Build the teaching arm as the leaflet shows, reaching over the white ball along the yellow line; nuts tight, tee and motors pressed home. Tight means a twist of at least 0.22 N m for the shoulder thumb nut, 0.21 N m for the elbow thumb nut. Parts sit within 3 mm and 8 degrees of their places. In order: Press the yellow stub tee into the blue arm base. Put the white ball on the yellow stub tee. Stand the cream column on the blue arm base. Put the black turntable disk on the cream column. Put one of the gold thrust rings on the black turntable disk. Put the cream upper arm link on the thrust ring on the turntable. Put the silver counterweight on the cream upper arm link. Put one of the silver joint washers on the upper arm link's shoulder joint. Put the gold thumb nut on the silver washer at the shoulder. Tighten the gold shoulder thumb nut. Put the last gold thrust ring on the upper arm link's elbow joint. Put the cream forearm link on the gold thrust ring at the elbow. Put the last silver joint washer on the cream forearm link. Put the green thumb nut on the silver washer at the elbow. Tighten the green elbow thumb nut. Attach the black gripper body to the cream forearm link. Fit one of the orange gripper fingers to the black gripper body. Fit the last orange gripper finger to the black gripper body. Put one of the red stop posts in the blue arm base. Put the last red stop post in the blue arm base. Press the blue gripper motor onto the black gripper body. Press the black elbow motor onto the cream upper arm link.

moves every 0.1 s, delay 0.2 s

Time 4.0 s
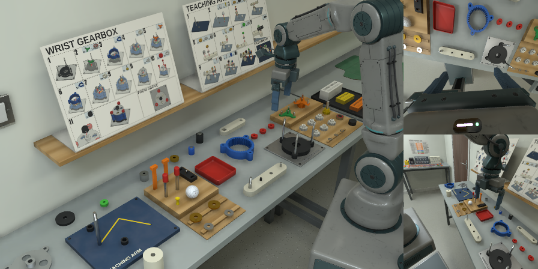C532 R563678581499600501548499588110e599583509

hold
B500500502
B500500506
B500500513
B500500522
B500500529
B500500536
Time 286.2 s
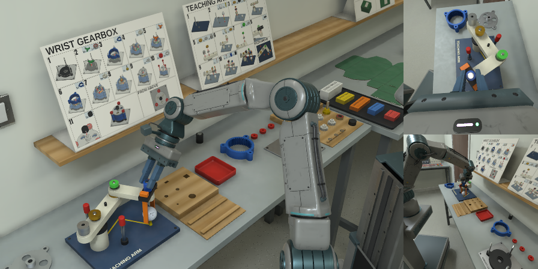C532 R456705507456580460431499572022e551625488

R500500500500500500500
hold
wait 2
R500500500
hold
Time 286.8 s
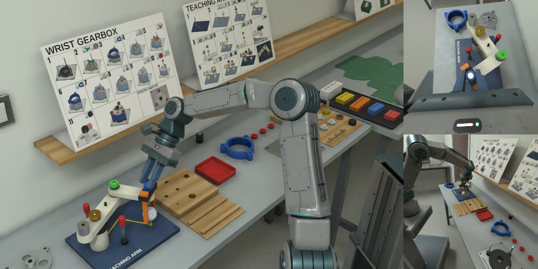C532 R456704507456580460431499572022e551625488

hold
hold
R500500500500500500530
hold
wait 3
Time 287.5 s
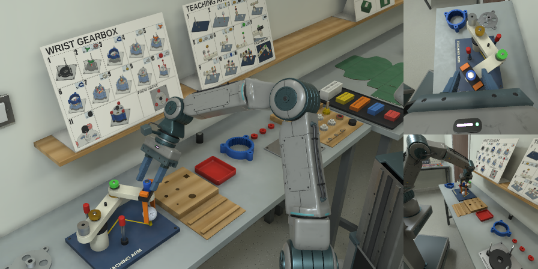C532 R456705507456580460431499572052e551625488

hold
R500498500
R502491501500501499500
R505485507500504499500
R512491526500512500500
R520503546500519502500
R527513557500524503500
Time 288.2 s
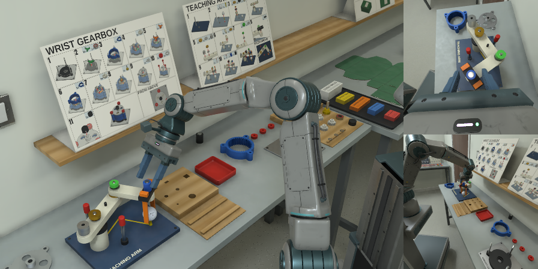C532 R457701508456581461432499574052e552623486

R530517559500525503500
R530518561500526503500
R529519563500526503500
R529518563500526503500
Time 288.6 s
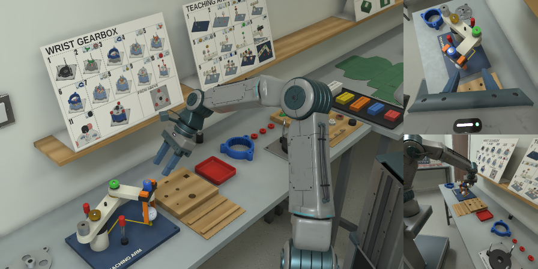C532 R468706531443579478461497592052e560625488

R530516561501525503500
R532516561501525503500
R533517560501525503500
R533517561500526503500
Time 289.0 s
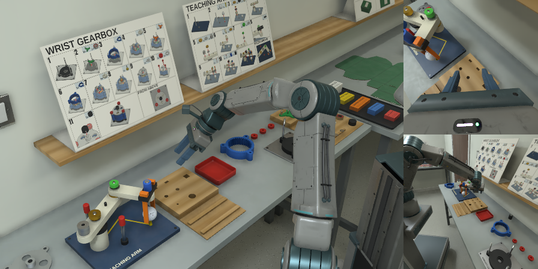C532 R479712553436576497492497600052e564628492

R533516561500526503500
R533516562501526503500
R534516562501525503500
R534515562501526503500
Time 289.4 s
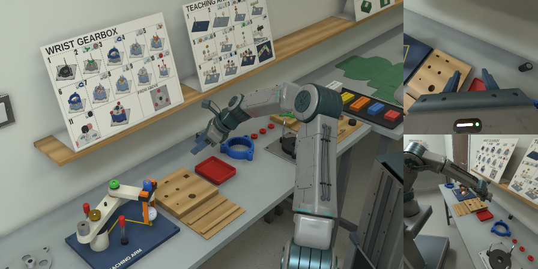C532 R492719578436574520527497596052e568634498

R531514561501525503500
R519515557501522503500
R506515551500518502500
R489511540500511501500
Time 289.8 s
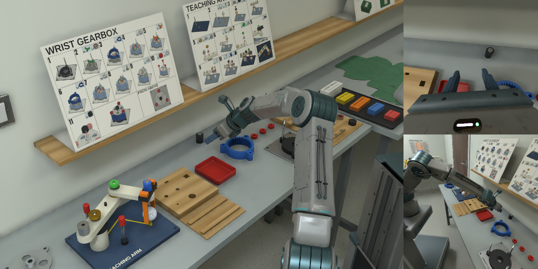C532 R506725603444571542559498581052e567643505

R477504531
R472501526501501500500
R472500525
R476501523
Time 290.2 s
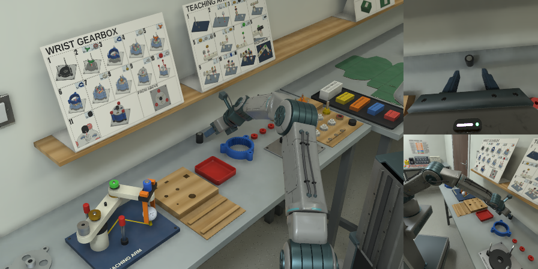C532 R505729620450570551572500570052e558653513

R481500520
R489500511
R496499504
R500499500
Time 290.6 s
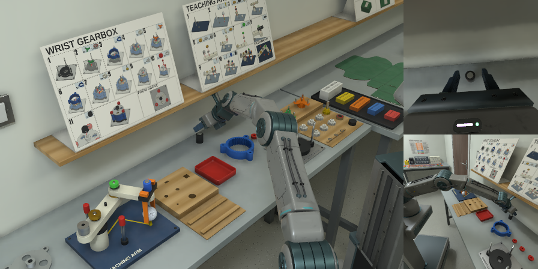C532 R495730630450570551572500570052e547665518

hold
hold
hold
R500501499
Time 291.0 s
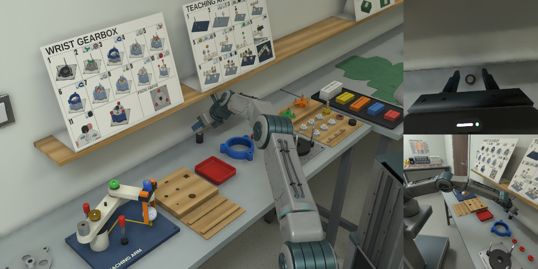C532 R494730631450570552572500570052e546667518

R499511498
R499522497
R499528498
R499526499
R499515499
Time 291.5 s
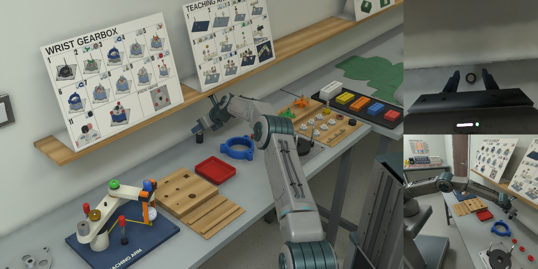C532 R494734630450570552572500570052e547668519

hold
hold
hold
hold
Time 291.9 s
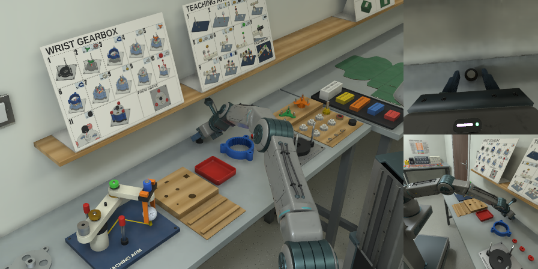C532 R494741630450570552572500570052e547670520

R500500500500500500460
R500500500500500500460
R500500500500500500460
hold
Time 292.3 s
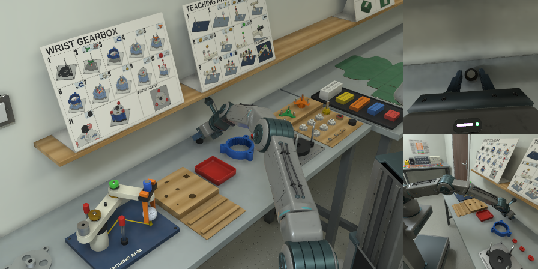C532 R494741630450570552572499570029e547670520

R501499499
R505494494
R510488488
R517485481
R521486477
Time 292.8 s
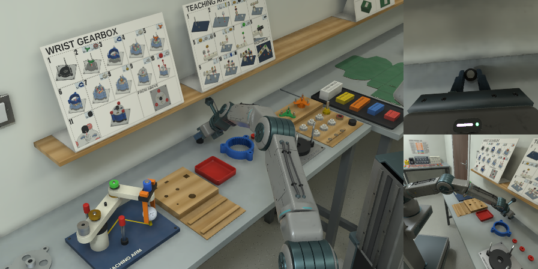C532 R495740628451570552572499569028e548669519

R522483477
R520476480
R517466483500498500500
R513458482500496500500
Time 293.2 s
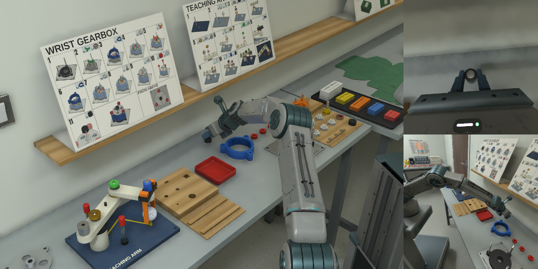C532 R504732619450570552572499569028e558653513

R500457471499491500500
R484461457499485500500
R469473448500480500500
R460483444500478500500
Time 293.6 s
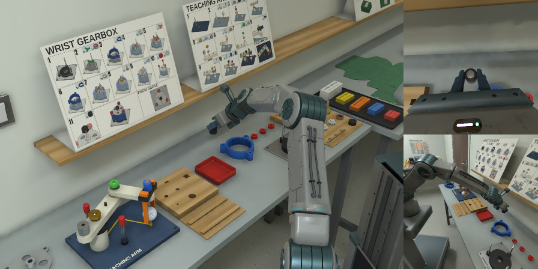C532 R504715607445570546564499577028e563640504

R454491443499478500500
R453494442499478500500
R454494441500478501500
R455494441500477501500
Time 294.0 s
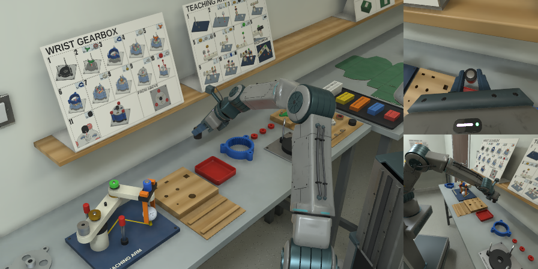C532 R487710585434570528538499593028e564634497

R456493440500478500500
R456493440499478500500
R457492440499478500500
R458492441499478500500
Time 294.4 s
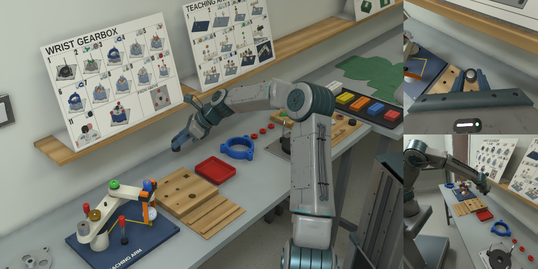C532 R471708564429570509512499599028e562631495

R457490441500478500500
R457488440500478500500
R458487441500478500500
R459485442500478500500
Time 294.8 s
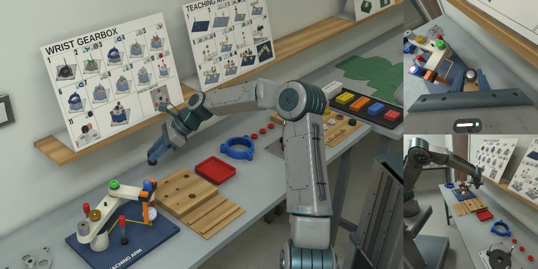C532 R454704540430570487481500598028e556629493

R460484442500478500500
R461486441500478500500e474506502
R464497445500478500500e472512507
R469510454499479500500e470518511
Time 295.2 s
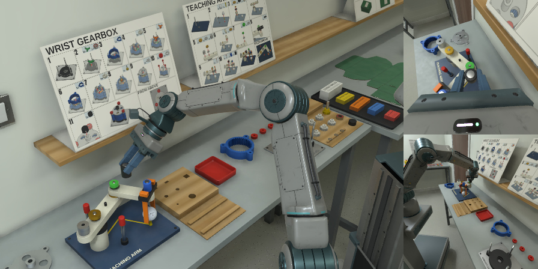C532 R435698513439570464449500586028e543630492

R480521471499485500500
R490524487500491501500
R498516497
R500507499500499500500
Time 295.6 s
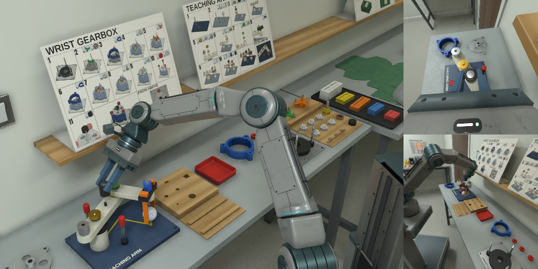C532 R426703500448570451432500573028e535635496

hold
hold
hold
R501504501
R502508501
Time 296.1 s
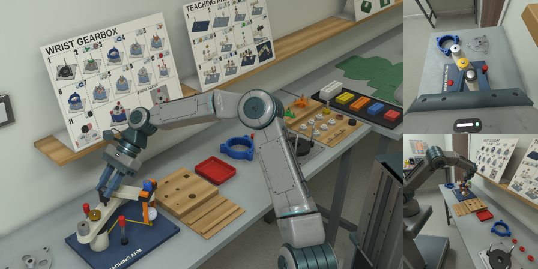C532 R426706500448570450430500572028e533637498

R501511501
R500511501
R500508500
hold
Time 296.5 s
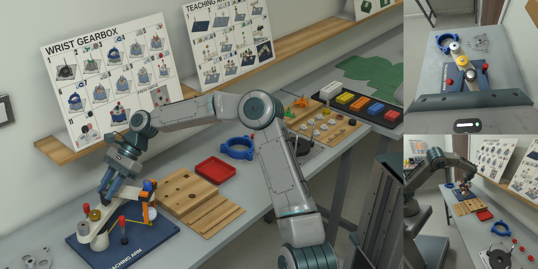C532 R426709500448570450430500572028e533638499

hold
R500502500
R500498500
R498497500
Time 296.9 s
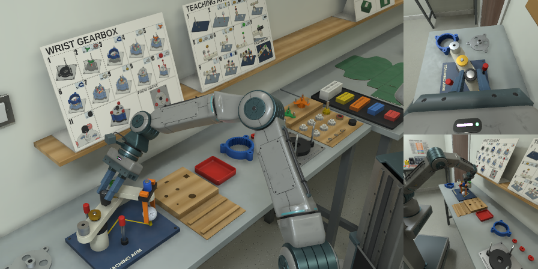C532 R426709500447569450431499572028e534639499

R496498499
R497503499
R499507500
R501506501
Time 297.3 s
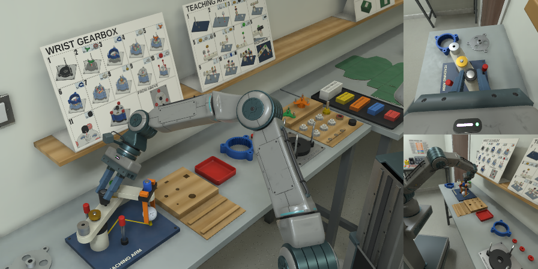C532 R425709500449570450430500572028e533639499

hold
R499504500
hold
hold
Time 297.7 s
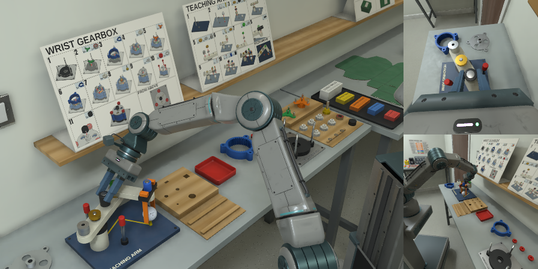C532 R426711500449570450430500572028e532640499

R499505500
R499510500
R499510500
hold
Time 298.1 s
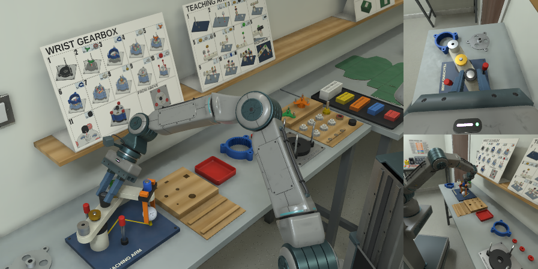C532 R426712500449570450430500572028e532640499

hold
R499501500500500500500
hold
hold
hold
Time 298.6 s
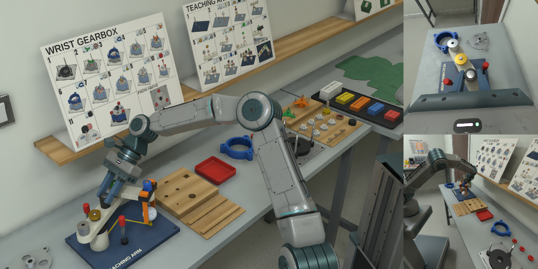C532 R426712500448570450430499572028e533640500

R500500500
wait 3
R500500500500500500532
hold
hold
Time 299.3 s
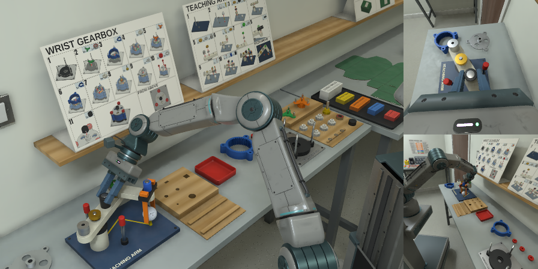C532 R426712500448570450430499572028e533640500

hold
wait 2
R499498500
R499490500
R501479497
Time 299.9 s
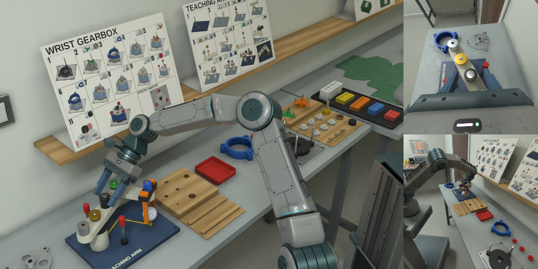C532 R426712500448570450430499572060e533640500

R512467486
R525461474
R535458465
R538459462
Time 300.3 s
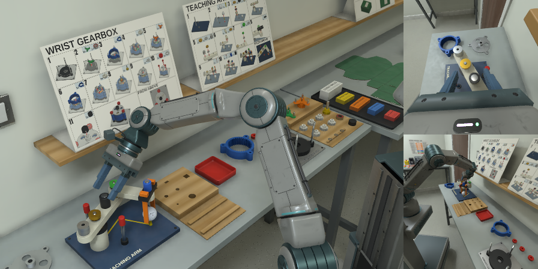C532 R428703497448570450430499572060e535636497

R537461463
R535465466
R528476472
R519487480
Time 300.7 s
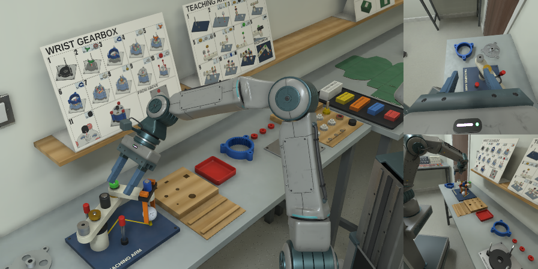C532 R445685481448570451431499572060e551617475

R510495490
hold
hold
hold
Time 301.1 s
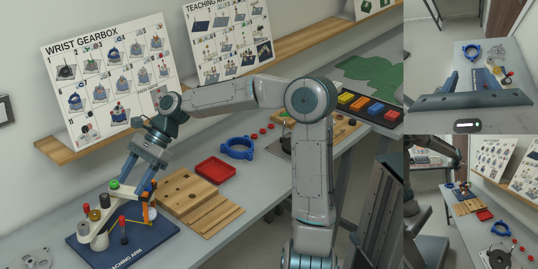C532 R450682475448570451431499572060e555613467

hold
hold
hold
hold
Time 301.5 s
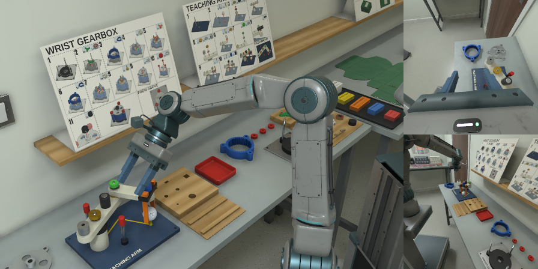C532 R450682475448570450430499572060e555613468

hold
hold
hold
hold
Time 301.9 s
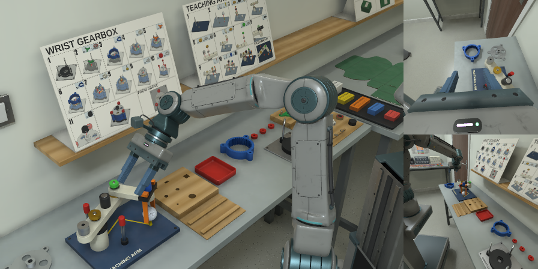C532 R450682475448570450430499572060e555613468

done
